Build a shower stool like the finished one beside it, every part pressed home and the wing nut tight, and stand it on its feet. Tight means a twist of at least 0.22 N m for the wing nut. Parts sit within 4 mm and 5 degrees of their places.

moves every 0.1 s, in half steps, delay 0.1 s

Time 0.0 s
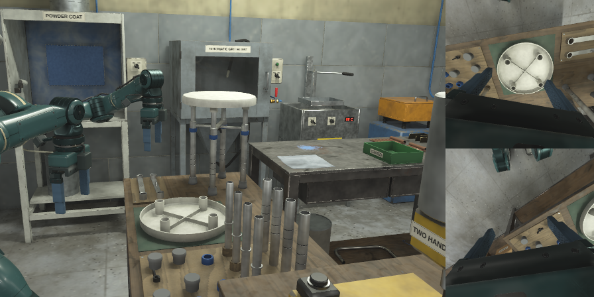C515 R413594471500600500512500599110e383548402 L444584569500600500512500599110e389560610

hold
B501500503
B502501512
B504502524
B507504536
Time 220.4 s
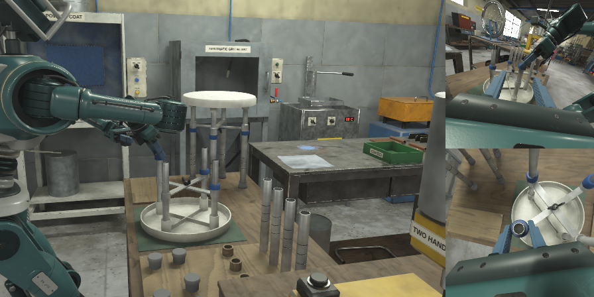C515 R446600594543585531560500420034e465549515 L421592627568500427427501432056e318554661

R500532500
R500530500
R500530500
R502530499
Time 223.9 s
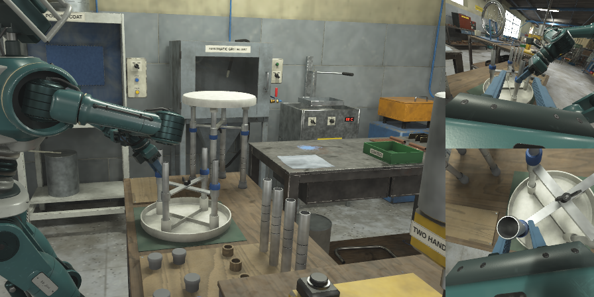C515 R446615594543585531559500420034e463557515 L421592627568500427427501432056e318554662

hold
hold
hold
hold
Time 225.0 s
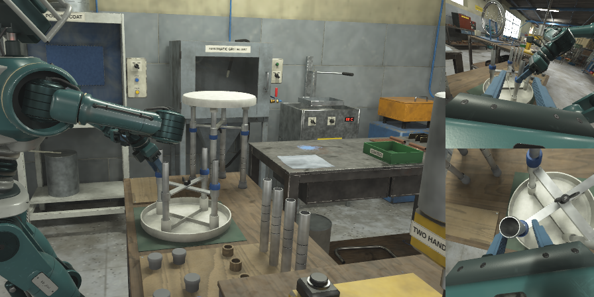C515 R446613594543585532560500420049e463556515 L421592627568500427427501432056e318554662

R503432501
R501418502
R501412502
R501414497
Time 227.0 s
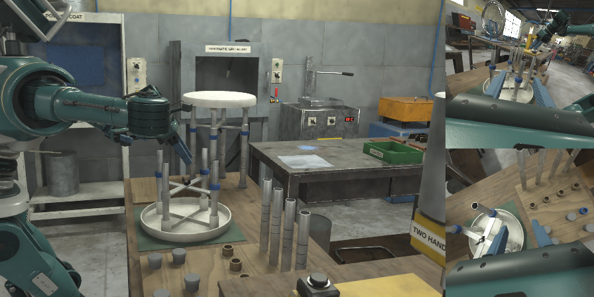C515 R477586533553585502503500400049e461539460 L421592627568500427427501432056e318554662

R523520411498522501500
R520524410498522501500
R518526409500522500500
R515530408500520500500
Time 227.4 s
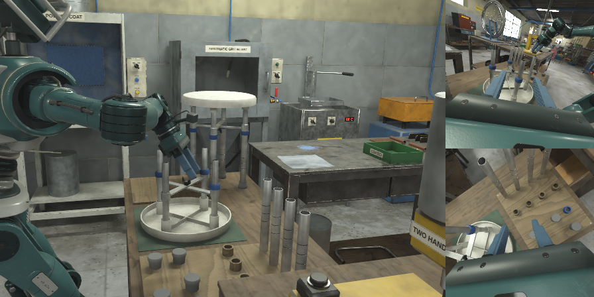C515 R483591514552585493487500401049e451539444 L421592627568500427427501432056e318554662

R512532408499520498500
R509532409500522500500
R507532410500522500500
R510532411500520500500
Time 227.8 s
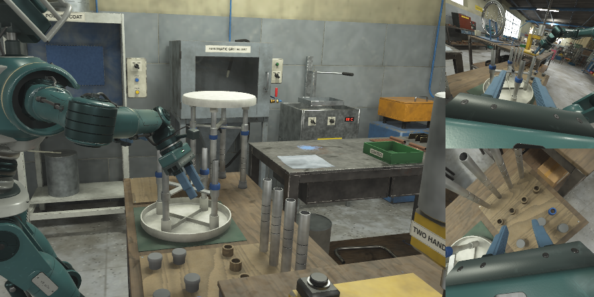C515 R485597494550585485472500404049e439537432 L421592627568500427427501432056e318554662

R510534411500520500500
R509536409500520500500
R508538412500522500500
R508540417500522500500e472496485
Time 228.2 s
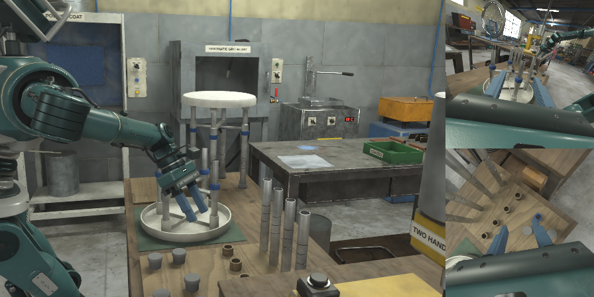C515 R487606472547585477456500410049e426533424 L421591627568500427427501432056e318554662

R507544428498518501500
R506552443500514500500
R502566456500510500500
R500574475
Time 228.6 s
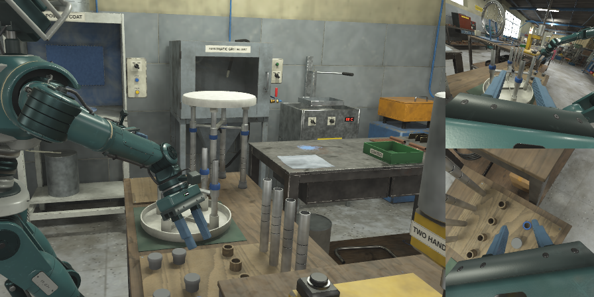C515 R489616460544585472446500416049e424533423 L421592626568500427427501432056e319553662

R500584487
R501590493
R501584497
R498572501
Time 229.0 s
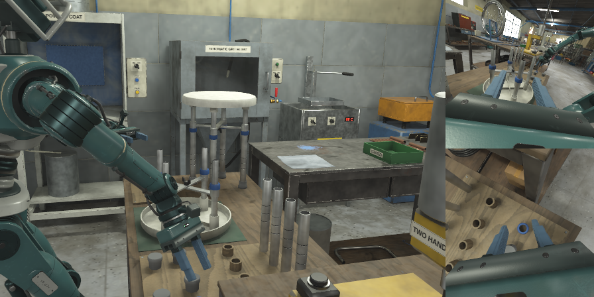C515 R489634457544585471446500416049e432536427 L421592627568500427427501432056e319553662

R498558501
R500542500
R500526500
R498510501
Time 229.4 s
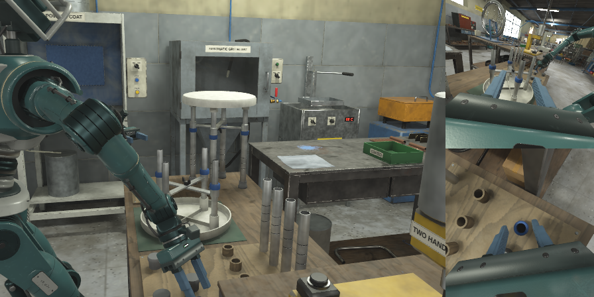C515 R489645457544585471446500416049e439540433 L421592627568500427427501432056e319553662

hold
hold
hold
R503506501
R504512500
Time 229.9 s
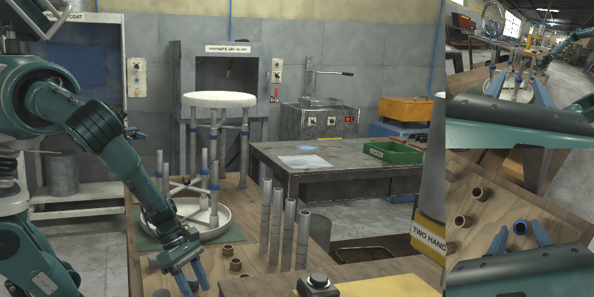C515 R488646457544585471446500416049e440540433 L421592627568500427427501432056e319553662

R502518499
R499520498
R500518500
R500514500
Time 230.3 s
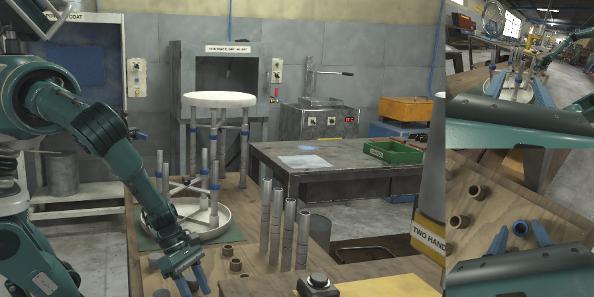C515 R489649457544585471446500416049e442542435 L421592627568500427427501432056e319553662

R500510500
R500506500
hold
hold
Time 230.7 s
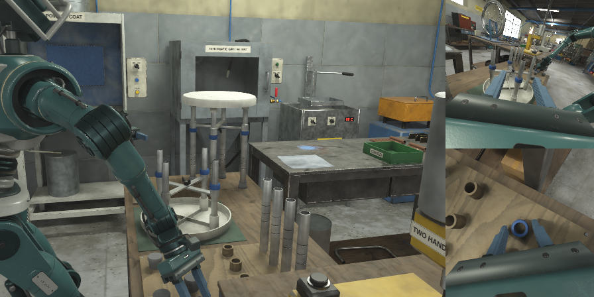C515 R489652457544585471446500416049e443543436 L421592627568500427427501432056e319553662

hold
R502500499500502500460
R502500499500502500460
R500500500500500500460
R500500500500500500464
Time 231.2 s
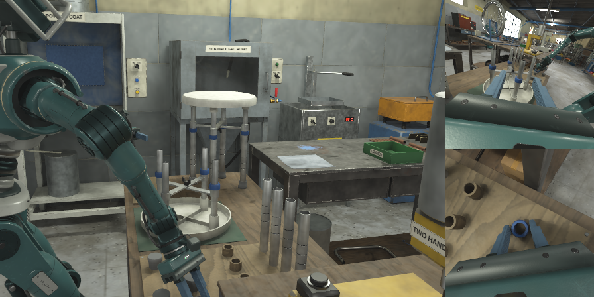C515 R489652457544585471445500416035e443543436 L421592627568500427427501432056e319553662

hold
hold
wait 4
R500488500
R500472500
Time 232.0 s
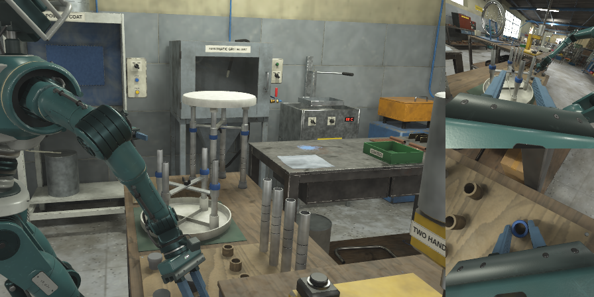C515 R489652457544585471445500416034e443543436 L421592627568500427427501432056e319553662

R500456500
R499442503
R500426504
R499418507e453478466
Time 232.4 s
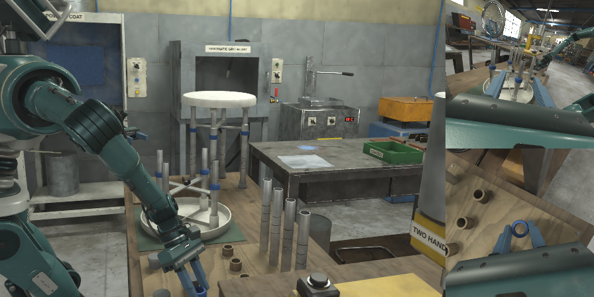C515 R489643457544585471445500416034e438539432 L421592627568500427427501432056e319553662

R497418515500498500500
R497424524500494500500
R497428538500486500500
R498434548500476500500
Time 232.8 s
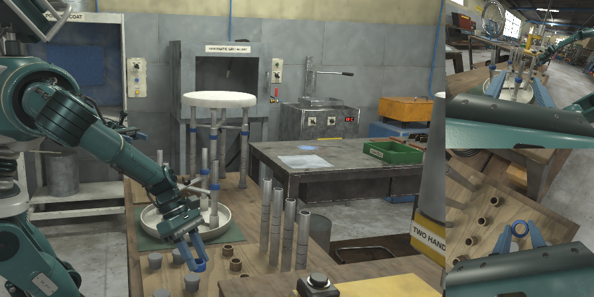C515 R488626461545585472447500415034e429535426 L421591627568500427427501432056e318554662

R499438562500470500500
R499442571499470498500
R496444577500470500500
R494446578500470500500
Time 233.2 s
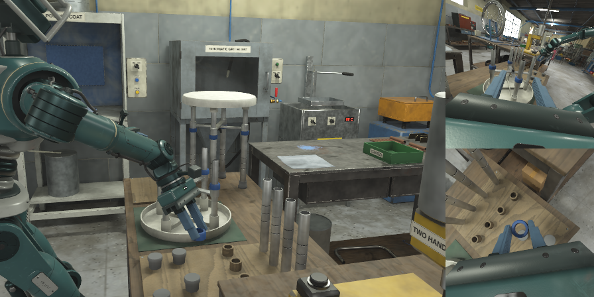C515 R488612473550585481465500406034e427534425 L421591627568500427427501432056e318554662

R492448579500470500500
R492448579500470500500
R493446581500470500500
R493446581500470500500
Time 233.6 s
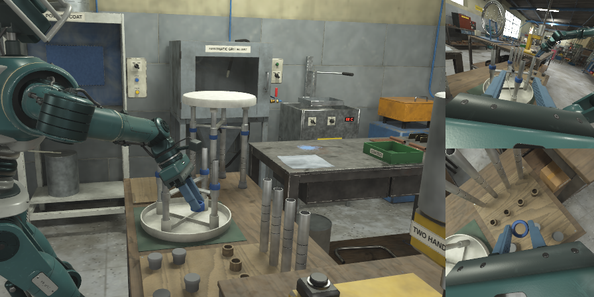C515 R486600490552585493487500401034e431535427 L421592627568500427427501432056e318554662

R490450580500470500500
R488456579500470500500
R479462579500470500500
R471470577500472500500
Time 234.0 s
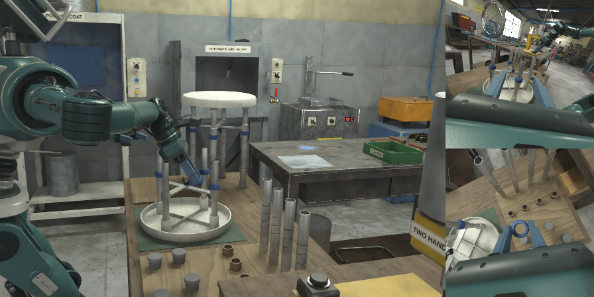C515 R484589507553585504509499400034e438537432 L421592626568500427427501432056e318554662

R464478578500474500500e545502542
R459486581503476501500
R452494580501476502500e550500555 Le503498501
R448498577500476500500
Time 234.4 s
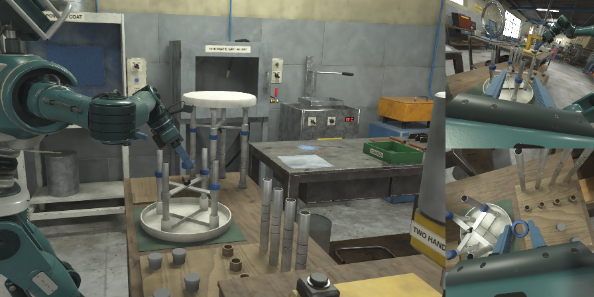C515 R476584524551585515529500404034e448538441 L421591626568500427427501432056e319553662

R448496577500476500500
R449500579501476502500
R449500579500476500500e545502580
R449500579500478500500
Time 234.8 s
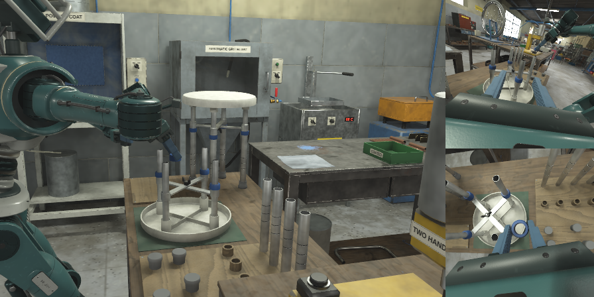C515 R465584541547585524545500411034e459539456 L421591627568500427427501432056e319553662

R460508562500482500500
R476518540503488501500
R489526517
R494526506500498500500
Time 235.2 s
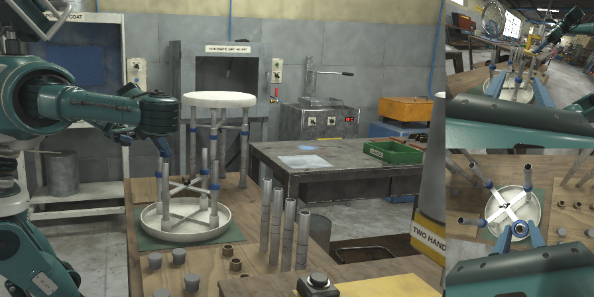C515 R457585554544585530556500417034e465541470 L421592627568500427427501432056e319553662

R498516501
hold
hold
hold
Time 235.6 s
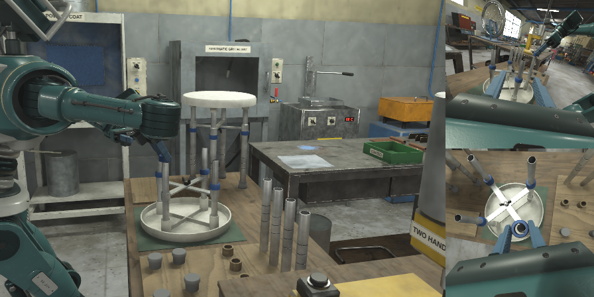C515 R456589555543585530557500418034e465542471 L421592627568500427427501432056e319553662

hold
R503500501
R505500502
R504502500
R502506499
R500508500
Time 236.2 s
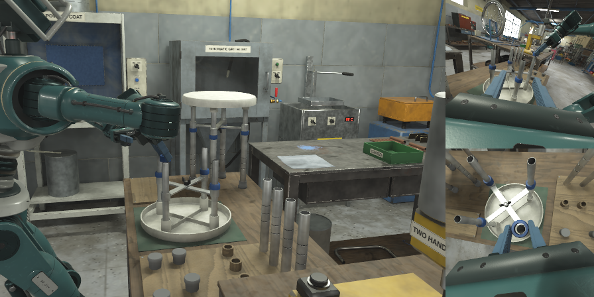C515 R457589555544585530557500418034e465542471 L421592627568500427427501432056e319553662

R500508500
R500508500
R500508500
R500506500
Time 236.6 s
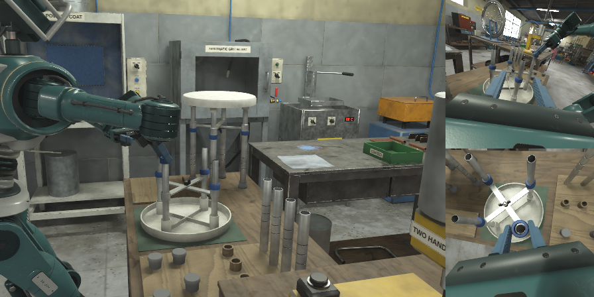C515 R457591555544585530557500418034e465543471 L421592627568500427427501432056e319553662

R500506500
R500506500
hold
R500502500
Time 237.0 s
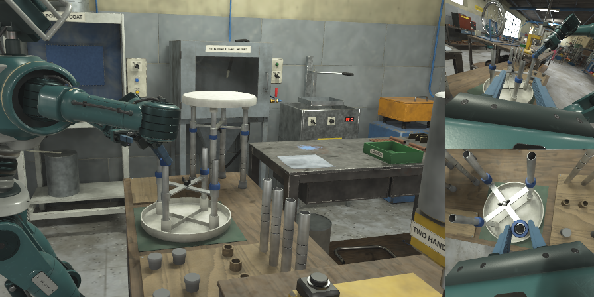C515 R457592555543585530557500418034e465544471 L421592627568500427427501432056e319553662

hold
hold
hold
R500506500
R500512500
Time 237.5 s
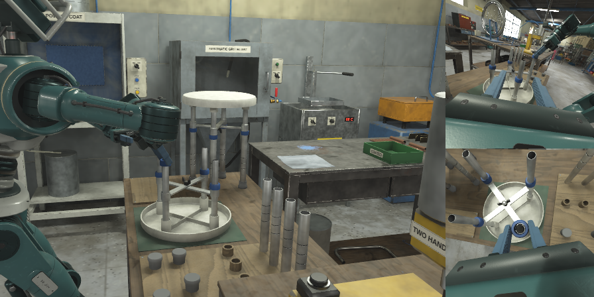C515 R457593555544585530557500418034e465544471 L421592627568500427427501432056e319553662

R500516500
R500516500
R500522500
R500528500e500506500
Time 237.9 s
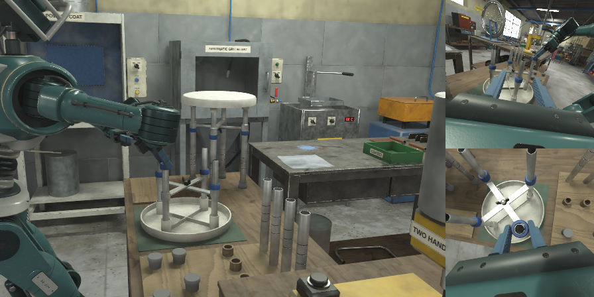C515 R457596555544585530557500418034e465546470 L421592627568500427427501432056e319553662

R500532500
R502530499
R500530500
R500530500
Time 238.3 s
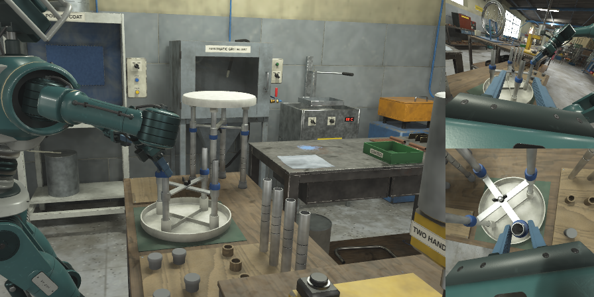C515 R457603555543585530557500418034e464549471 L421591627568500427427501432056e319553662

R500532500
R500530500
R500530500
R500528500
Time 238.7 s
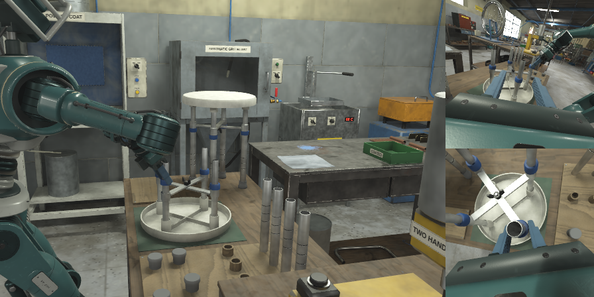C515 R457609555544585530557500418034e464551471 L421592627568500427427501432056e319553662

R500524500
R500516500
R499512498
R500510500
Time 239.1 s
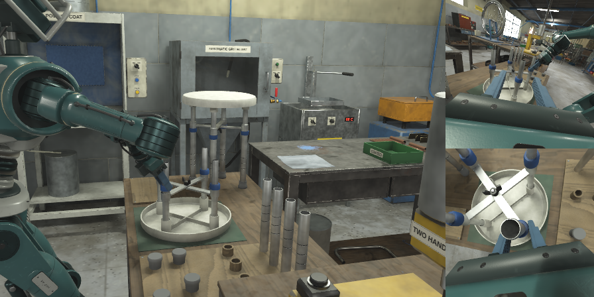C515 R457614555544585530557500418034e463554471 L421592627568500427427501432056e319553662

R500508500
R500508500
R502508499
R500510500
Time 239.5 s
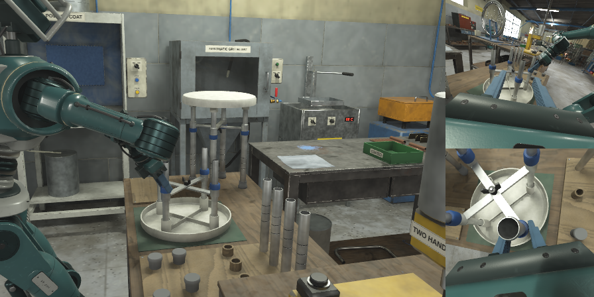C515 R457615555544585530557500418034e463554471 L420591627568500427427501432056e319553662

R502512499
R502512499
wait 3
R502508499
R502502499
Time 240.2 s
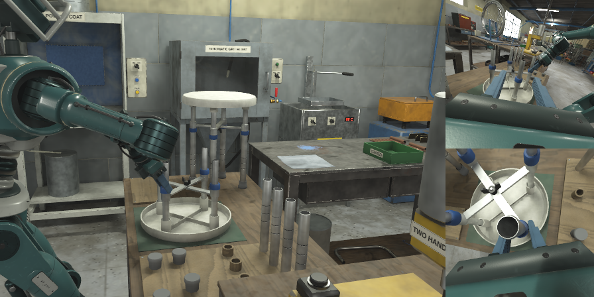C515 R457615555544584531557500418034e463555471 L420591626568500427427501432056e319553662

R502498499e504492503
R500496500
R500492500
hold
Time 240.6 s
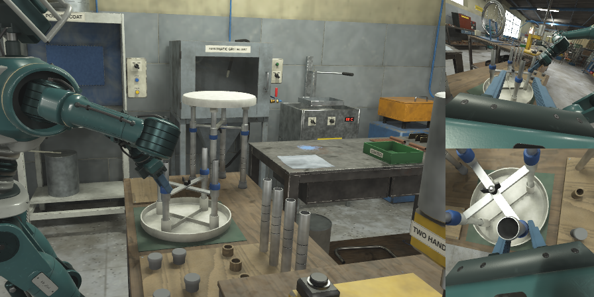C515 R457615555543585530557500418034e463554471 L421592627568500427427501432056e318553662

R502492499
R500492500
hold
hold
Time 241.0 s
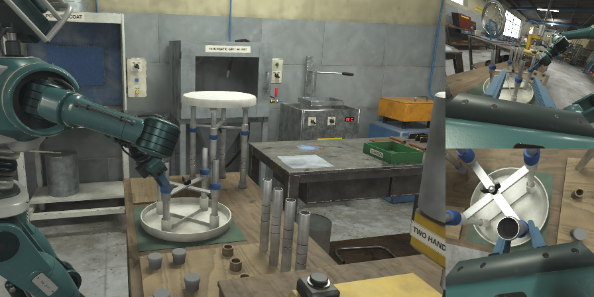C515 R457615555543585530557500418034e464554471 L421591627568500427427501432056e318553662

hold
R499498498
R499502498
R499504498
R500504500
hold
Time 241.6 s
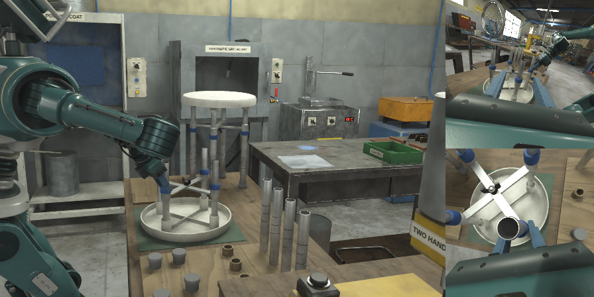C515 R457615555543585530557500418034e463554471 L420591626568500427427501432056e318553662

hold
R500504500500500500516
hold
hold
hold
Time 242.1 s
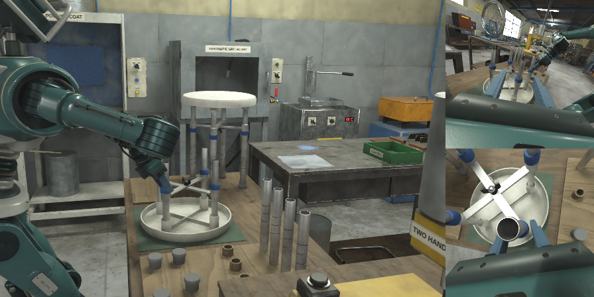C515 R457616555543585530558500418047e463554471 L421592627568500427427501432056e319553662

hold
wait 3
R500494500
R500482500
R500466500
